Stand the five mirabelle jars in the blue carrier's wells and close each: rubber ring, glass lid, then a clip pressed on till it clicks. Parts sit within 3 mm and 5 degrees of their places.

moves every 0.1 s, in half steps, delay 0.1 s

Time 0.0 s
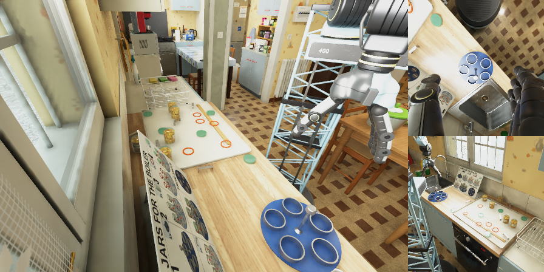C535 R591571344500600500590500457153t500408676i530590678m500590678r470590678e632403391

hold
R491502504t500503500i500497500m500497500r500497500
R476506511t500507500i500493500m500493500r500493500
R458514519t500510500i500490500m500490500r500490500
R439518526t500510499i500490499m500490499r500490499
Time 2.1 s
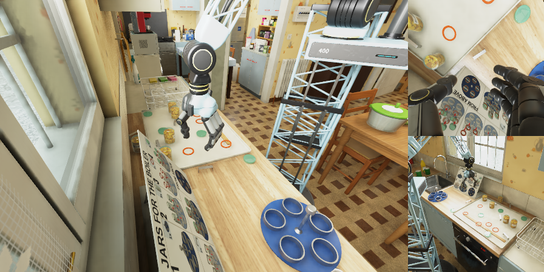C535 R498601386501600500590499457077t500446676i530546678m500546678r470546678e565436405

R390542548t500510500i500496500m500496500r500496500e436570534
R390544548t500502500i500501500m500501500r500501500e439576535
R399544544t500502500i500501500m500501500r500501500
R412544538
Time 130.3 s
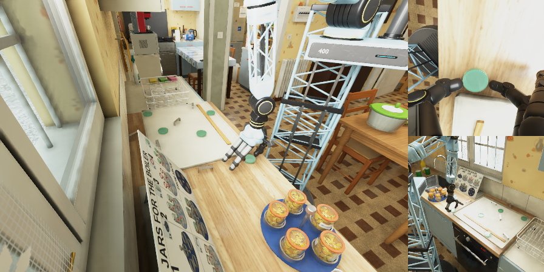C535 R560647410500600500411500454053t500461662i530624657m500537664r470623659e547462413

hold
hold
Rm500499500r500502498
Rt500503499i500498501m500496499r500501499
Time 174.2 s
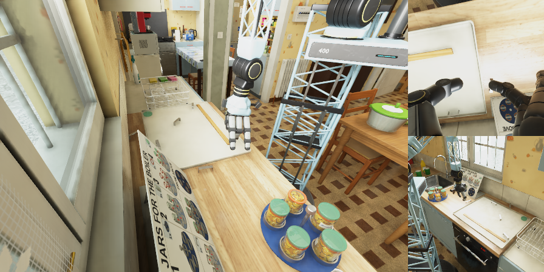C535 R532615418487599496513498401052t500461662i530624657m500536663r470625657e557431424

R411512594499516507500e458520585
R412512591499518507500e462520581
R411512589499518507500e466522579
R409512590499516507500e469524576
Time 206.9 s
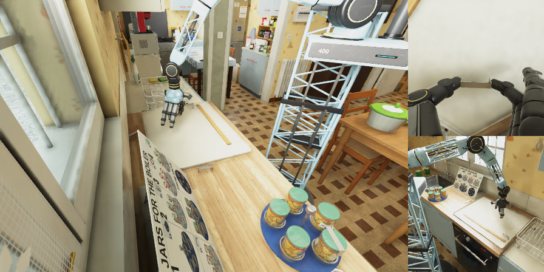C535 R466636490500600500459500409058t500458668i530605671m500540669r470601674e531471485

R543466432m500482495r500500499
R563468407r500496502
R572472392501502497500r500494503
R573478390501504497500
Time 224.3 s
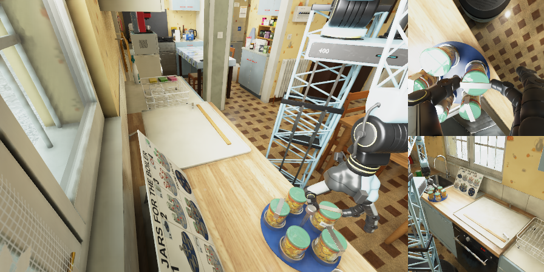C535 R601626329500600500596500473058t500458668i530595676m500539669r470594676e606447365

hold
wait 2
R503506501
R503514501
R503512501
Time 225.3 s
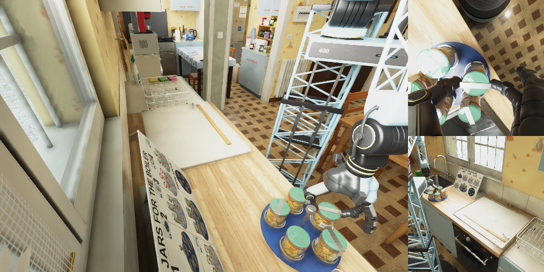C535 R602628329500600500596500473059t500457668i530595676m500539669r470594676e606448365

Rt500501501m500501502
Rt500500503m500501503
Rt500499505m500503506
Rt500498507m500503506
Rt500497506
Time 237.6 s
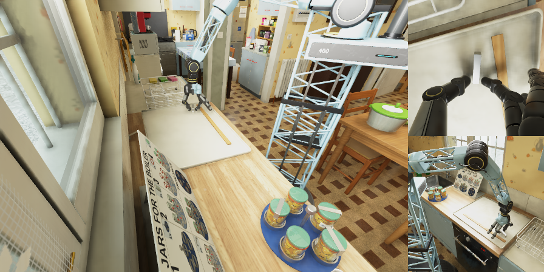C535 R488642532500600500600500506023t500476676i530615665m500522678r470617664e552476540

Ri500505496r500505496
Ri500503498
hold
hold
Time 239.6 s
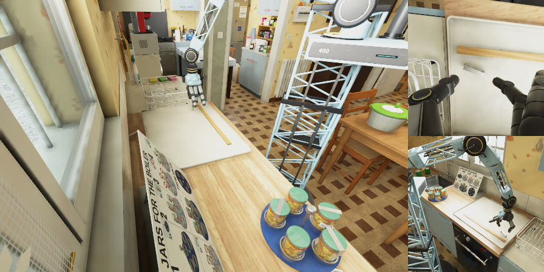C535 R487629538500600500534500406075t500450676i530624658m500548678r470625657e549461528

R500518504500534500500
R501524502500516500500
R501518502
R500508500
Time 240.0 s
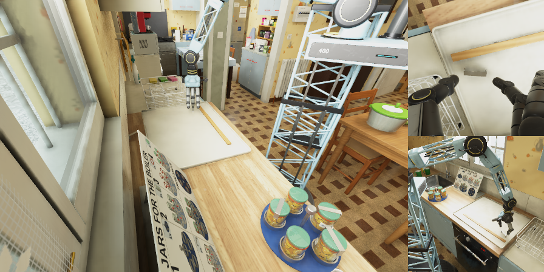C535 R487632538500600500507500400075t500450676i530624658m500548678r470625657e546463526

hold
R502500499500500500500
hold
hold
R502512499
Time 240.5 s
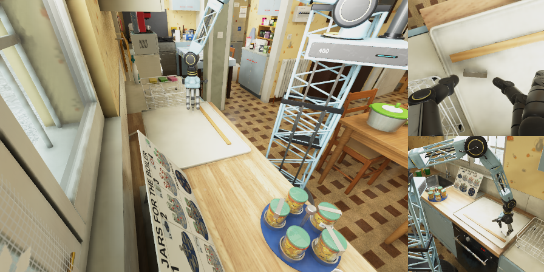C535 R487633539500600500506500400075t500450676i530624658m500548678r470625657e546464526

R502526499
R503534501
R500532500
R500526500
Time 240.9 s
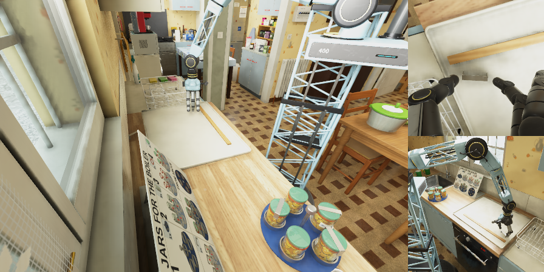C535 R488638539500600500506500400075t500450676i530624658m500548678r470625657e545468526

R502520499
hold
R500502500
Rt500502500m500498500
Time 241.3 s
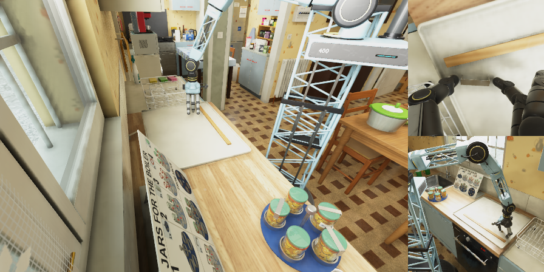C535 R488642539500600500506500400075t500450676i530624658m500548678r470625657e544472526

Rt500505500m500495500
Rt500509500m500491500
Rt500511500m500489500
Rt500504499i500500499m500495499r500499501
Rt500508498i500498502m500488497r500496504
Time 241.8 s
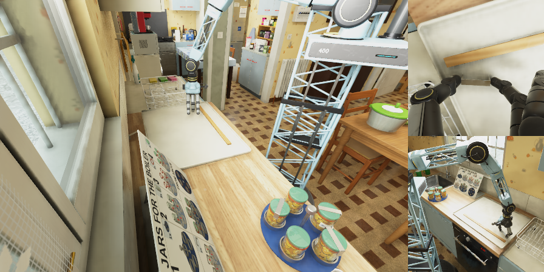C535 R488642539500600500506500400062t500456676i530624658m500541678r470625657e544472526

Rt500512497i500494505m500480495r500493506
Rt500514497i500493506m500479495r500491507
R500498500t500515497i500492506m500478495r500490507
R500490500i500493505r500494505
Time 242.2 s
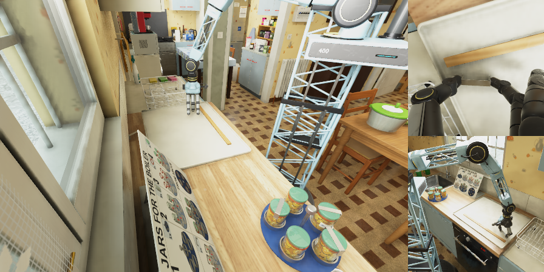C535 R488642539500600500506500400058t500458675i530617664m500539678r470616664e544472526

R500480500r500498502
R502468499i500494504
R502462499
R502474499
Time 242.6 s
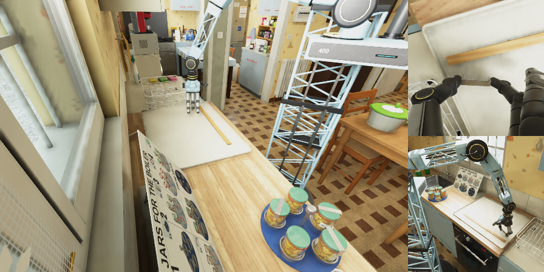C535 R488639539500600500506500400058t500458675i530609669m500539678r470609670e545469526

hold
Ri500498501r500501499
hold
R501496497
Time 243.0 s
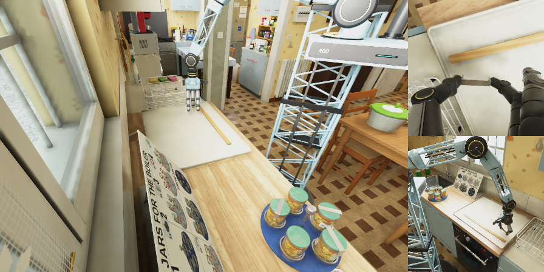C535 R488635538500600500506500400058t500458675i530606672m500539678r470607671e546466526

R510484482i500498501r500503498
R521472460
R539466427500496500500i500497501
R553468399500490500500
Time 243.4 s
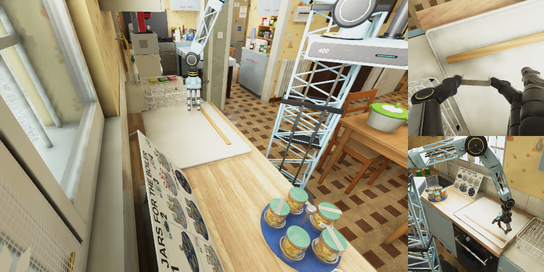C535 R490632535500600500506500400058t500458675i530603673m500539678r470604673e546462524

R559474385502484499500i500497501
R560480382501480497500i500495502
R560482382499476498500
R561482384499474498500i500495502
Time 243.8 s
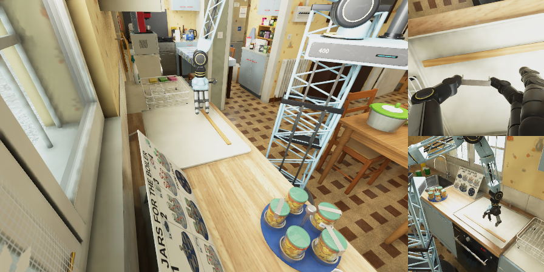C535 R501627511500600501517501401058t500458675i530599674m500539678r470605672e544449508

R561482384499472498500
R560486382499470498500
R559486383499468498500
R559486383500468500500
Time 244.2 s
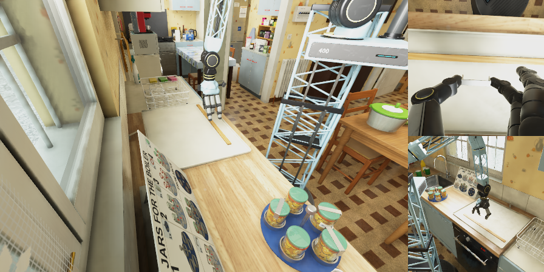C535 R514623486500600500537500407058t500458675i530595676m500539678r470605672e543441489

R561486384500466500500
R563488383499464498500
R561488384499464498500
R559488385499464498500
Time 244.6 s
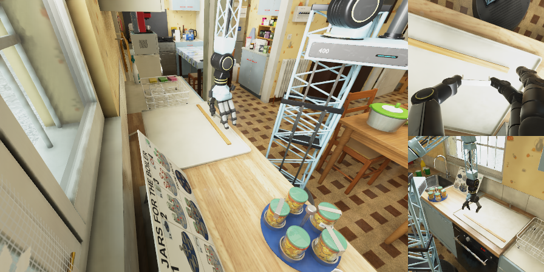C535 R526620460500600500560500420058t500458675i530595676m500539678r470605672e544436465

R559488383500462500500
R560490382500462500500
R561490384500464500500
R561490384499464498500
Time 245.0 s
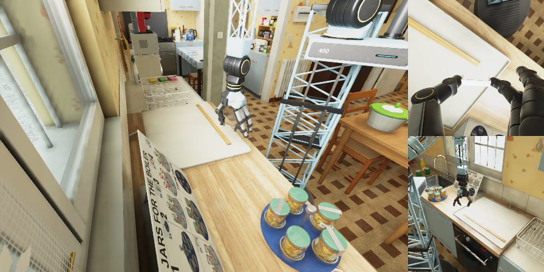C535 R539618435500600500579500439058t500458675i530595676m500539678r470605672e550433439

R559490385499464498500
R559492385500466500500
R560492382500466500500
R560492382500466500500
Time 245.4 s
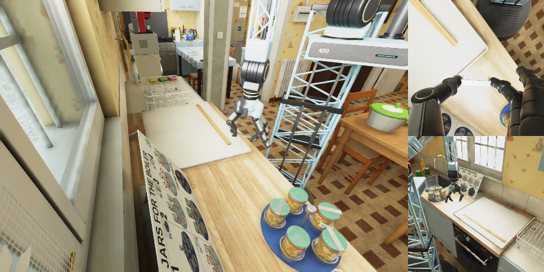C535 R551616410500600500593500462058t500458675i530595676m500539678r470605672e561431416

R559492385500468500500
R559494385500472500500
R559494383500474500500
R560496382498474501500e560504439
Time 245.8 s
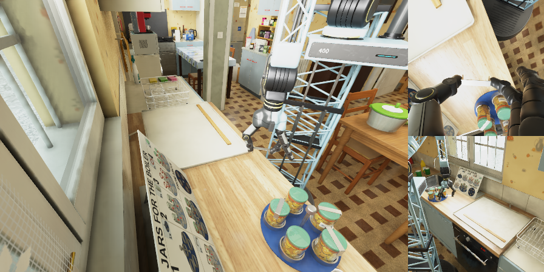C535 R564615385500600501599500485058t500458675i530595676m500539678r470605672e574430399

R559498385498478501500e557508441
R559500385499482498500e550512446
R553502394499486498500e543516454
R545508411500492500500e534520460
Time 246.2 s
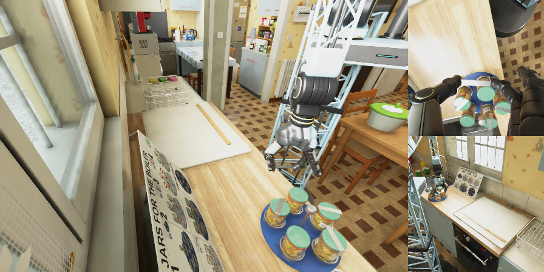C535 R576614359500600500600500501058t500458675i530595676m500539678r470605672e586432387

R533514437498496501500
R519516460
R508514483
R503508497
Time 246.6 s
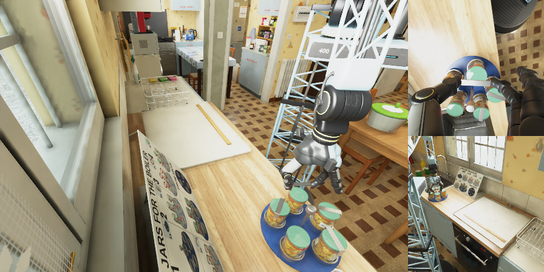C535 R584617344500600500600500506058t500458675i530595676m500539678r470605672e591437379

hold
hold
hold
hold
R498500501
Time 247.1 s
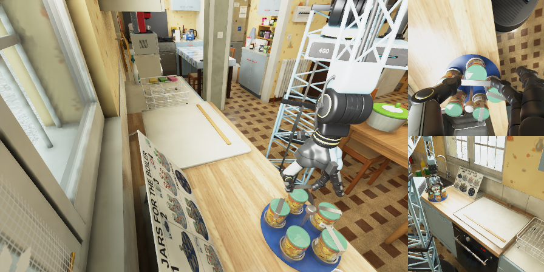C535 R584618344500600500600500506058t500458675i530595676m500539678r470605672e592438379

hold
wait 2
R500510500
R500520500
R500526500
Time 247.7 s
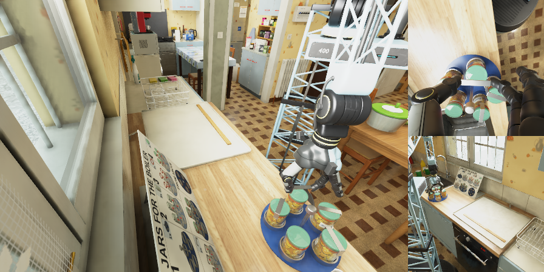C535 R584619344500600500600500506058t500458675i530595676m500539678r470605672e591438378

R500528500
R500526500
R500522500
R501520502
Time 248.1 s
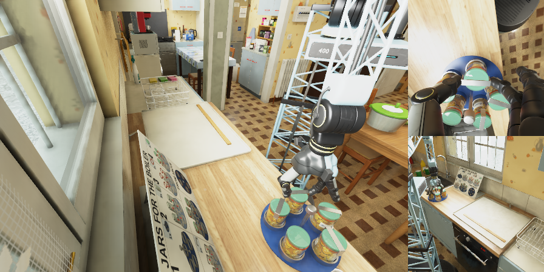C535 R584625344500600500600500506058t500458675i530595676m500539678r470605672e591443376

R501518502
R500508500
R500500500
R500496500
